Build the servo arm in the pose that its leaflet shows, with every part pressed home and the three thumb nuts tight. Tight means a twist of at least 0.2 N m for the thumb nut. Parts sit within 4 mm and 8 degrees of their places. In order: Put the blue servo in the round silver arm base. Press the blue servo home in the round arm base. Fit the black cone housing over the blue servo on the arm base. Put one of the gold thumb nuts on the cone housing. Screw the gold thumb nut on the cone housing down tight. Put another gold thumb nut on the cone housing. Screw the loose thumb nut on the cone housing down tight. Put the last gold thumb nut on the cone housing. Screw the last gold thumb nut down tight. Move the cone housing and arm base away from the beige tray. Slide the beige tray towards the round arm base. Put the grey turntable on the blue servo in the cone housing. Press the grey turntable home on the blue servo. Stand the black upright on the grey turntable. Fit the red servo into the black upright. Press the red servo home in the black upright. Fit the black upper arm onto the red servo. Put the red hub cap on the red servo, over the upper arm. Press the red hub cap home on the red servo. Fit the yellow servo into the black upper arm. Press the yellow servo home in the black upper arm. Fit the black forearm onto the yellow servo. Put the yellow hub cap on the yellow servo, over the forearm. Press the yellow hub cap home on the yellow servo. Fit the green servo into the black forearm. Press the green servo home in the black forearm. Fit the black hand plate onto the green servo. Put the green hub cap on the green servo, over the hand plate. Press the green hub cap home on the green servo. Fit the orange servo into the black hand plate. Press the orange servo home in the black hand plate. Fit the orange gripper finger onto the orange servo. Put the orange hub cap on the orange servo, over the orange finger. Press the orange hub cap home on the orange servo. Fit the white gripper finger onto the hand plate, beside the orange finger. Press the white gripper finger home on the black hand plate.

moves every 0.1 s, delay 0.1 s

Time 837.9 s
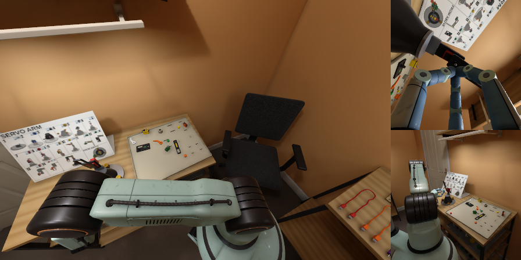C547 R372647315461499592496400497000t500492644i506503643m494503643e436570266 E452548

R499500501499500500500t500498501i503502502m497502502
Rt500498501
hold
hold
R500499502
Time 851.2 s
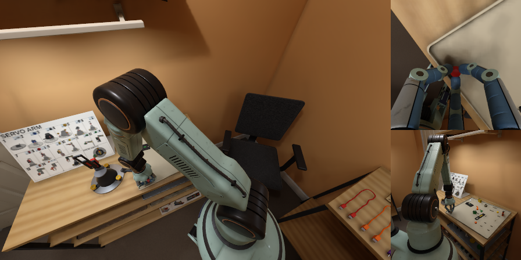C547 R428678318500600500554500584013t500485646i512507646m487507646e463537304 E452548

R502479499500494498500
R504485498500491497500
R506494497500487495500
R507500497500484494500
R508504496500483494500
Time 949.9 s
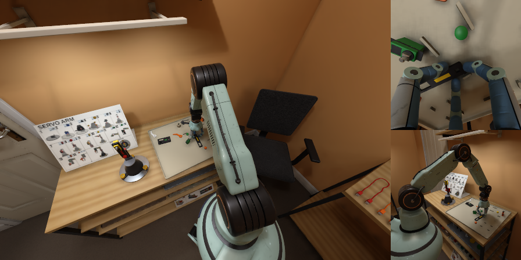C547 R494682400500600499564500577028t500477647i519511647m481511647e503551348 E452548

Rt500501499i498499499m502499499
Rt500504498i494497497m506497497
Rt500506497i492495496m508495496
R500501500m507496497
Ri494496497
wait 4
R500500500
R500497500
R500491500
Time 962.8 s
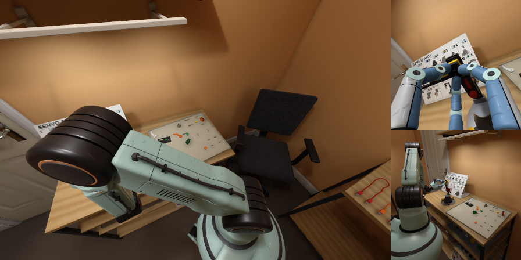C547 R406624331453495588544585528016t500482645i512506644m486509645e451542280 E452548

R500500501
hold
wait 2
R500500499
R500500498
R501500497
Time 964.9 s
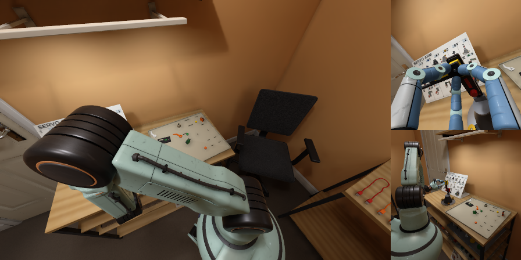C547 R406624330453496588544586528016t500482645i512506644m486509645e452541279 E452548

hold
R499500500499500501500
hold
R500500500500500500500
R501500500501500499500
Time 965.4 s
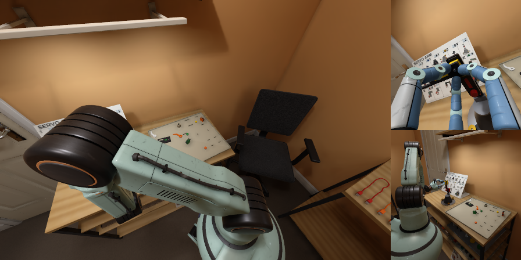C547 R406624330453496588543586528016t500482645i512506644m486509645e452541279 E452548

R501500501
hold
R500500500
R499500499499500501500
R499500500499500502500
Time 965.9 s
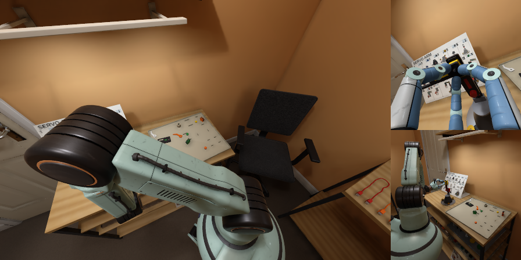C547 R406624330453495588544585528016t500482645i512506644m486509645e452541280 E452548

hold
R500500500500500499500
R500500500501500498500
hold
hold
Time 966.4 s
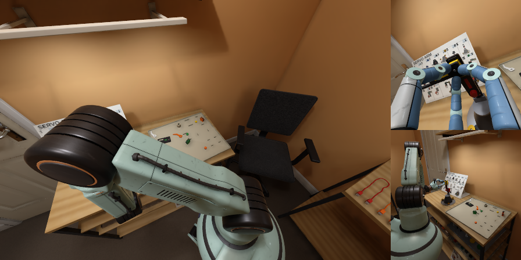C547 R406624330453495588544585528016t500482645i512506644m486509645e452541280 E452548

R501500500
R501500500499500501500
R500499500499500502500
hold
R499501501500500499500
hold
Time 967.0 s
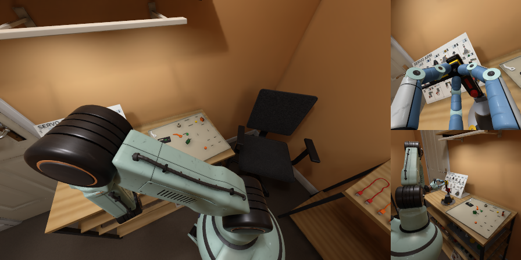C547 R406624330453495588543586528016t500482645i512506644m486509645e452541280 E452548

R499500501
R499500502
hold
R500500501
hold
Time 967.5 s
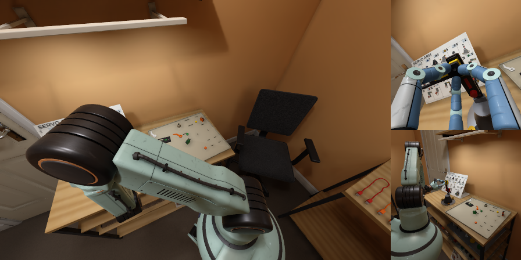C547 R406624331453496588544586528016t500482645i512506644m486509645e452541280 E452548

hold
R500500501502500497500
R500500501503500494500
R500500500503500493500
R500500500503500493500
R500500500502500495500
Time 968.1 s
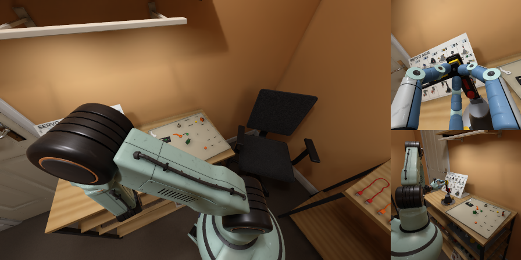C547 R406624331452496588551580531015t500482646i512506644m487509645e452541280 E452548

hold
hold
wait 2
R500500500498500504500
R500500500496500509500
R499501500496500510500
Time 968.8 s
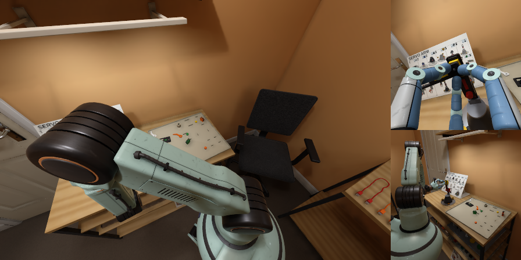C547 R406624331452497588551580531015t500482645i511506643m487509645e452541280 E452548

R499501499496500510500
R500500499496500510500
R500500500496500509500
R500500500497500506500
R500500500
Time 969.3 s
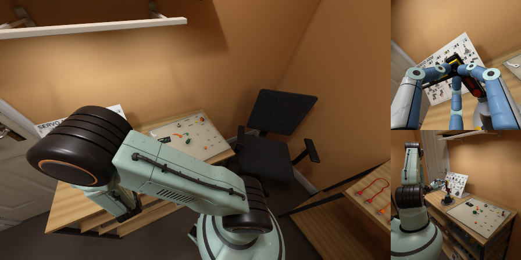C547 R406624331453495588535590524015t500482645i511505643m487509645e451542280 E452548

hold
hold
R500500501501500496500
R500500501503500493500
R500500500504500492500
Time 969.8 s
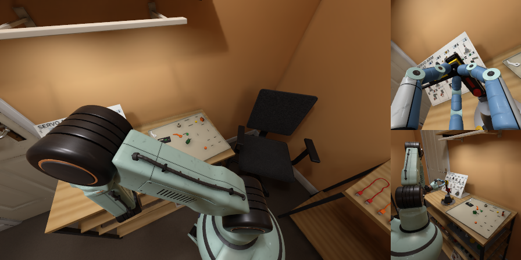C547 R406624331453495588537590524015t500482645i511506643m487509645e451542280 E452548

R500500500503500493500
R500500500502500496500
hold
hold
hold
R501500499499500500500
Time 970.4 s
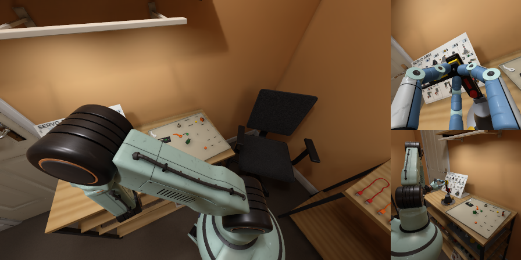C547 R406624331453496588544585528015t500482645i511506643m487509645e452541280 E452548

R501500497
R501500496
R501500497
R501500498
R501500499
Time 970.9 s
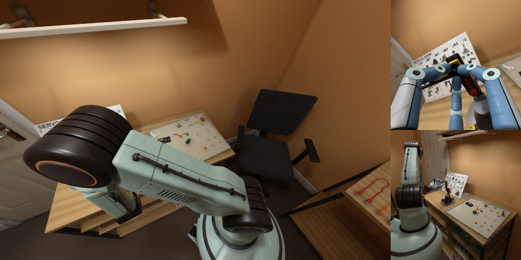C547 R406624330453496588544585527015t500482645i511506643m487509645e452541279 E452548

hold
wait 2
R500500501
hold
R500499501
R500499501
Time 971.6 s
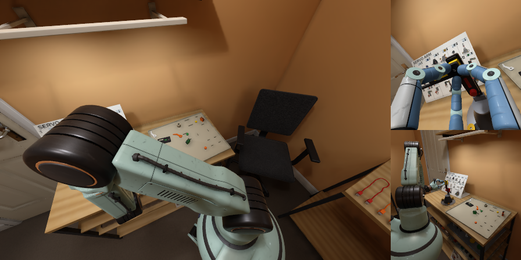C547 R406624330453496588544586527015t500482645i511506643m487509645e452541279 E452548

R500500502
hold
hold
hold
R499500500499500501500
R499500500499500502500
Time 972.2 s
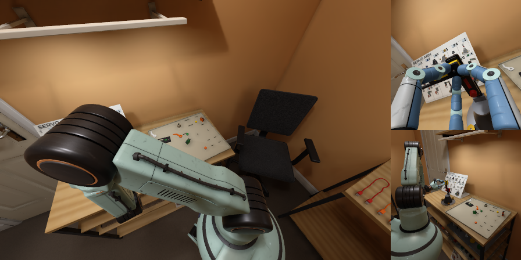C547 R406624330453496588544586527015t500482645i511506643m487509645e452541280 E452548

R500500500500500500500
R501500500501500498500
R501500500501500498500
hold
R500499500
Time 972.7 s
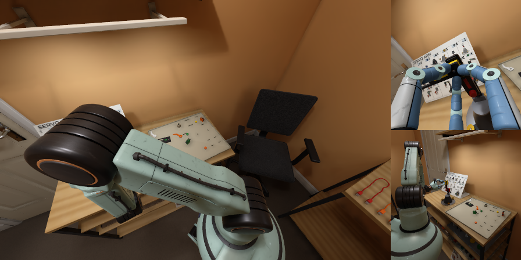C547 R406624330453496588545585527015t500482645i511506643m487509645e452541280 E452548

R499499500499500502500
hold
hold
R500500500
R500501500501500499500
R500501500501500498500
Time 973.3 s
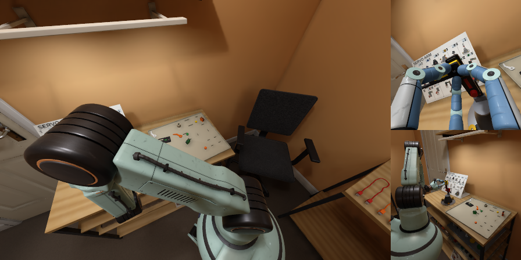C547 R406624330453496588543586527015t500482645i511506643m487509645e452541280 E452548

hold
R501500501
R501500501499500501500
R500500500499500502500
R500500500499500502500
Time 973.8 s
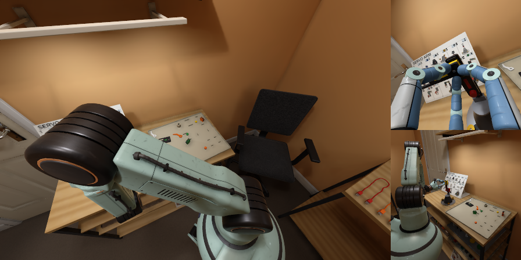C547 R406624330453497588544586527015t500482645i511506643m487509645e452541280 E452548

R500500500500500500500
R499500501
hold
R499500502
R499500502
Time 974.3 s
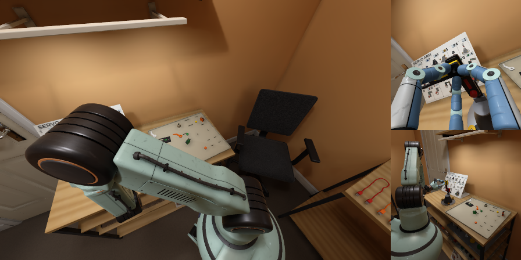C547 R406624331453497588543586527015t500482645i511506643m487509645e452541280 E452548

hold
hold
R499500501500500499500
hold
R500501500
hold
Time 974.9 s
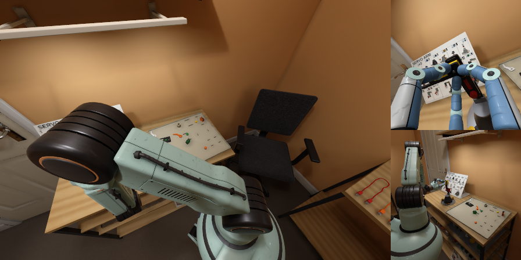C547 R406624331453497588544586527015t500482645i511505643m487509645e452541280 E452548

Rt500503499i499501500m503497498
Rt500497500i506505502m496501500
Rt500493501i511507503m491504502
Rt500492501i511506503m490504502
Rt500495501
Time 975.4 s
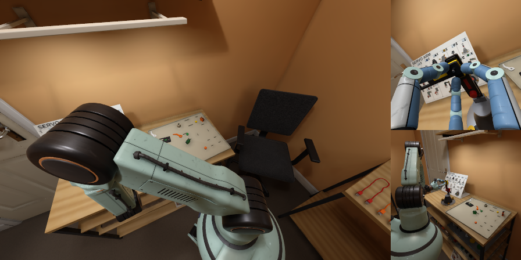C547 R406624331453497588544586527027t500477646i518510645m482511646e452541280 E452548

Ri503502501
hold
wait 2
R501500498
R504500494
R506500490
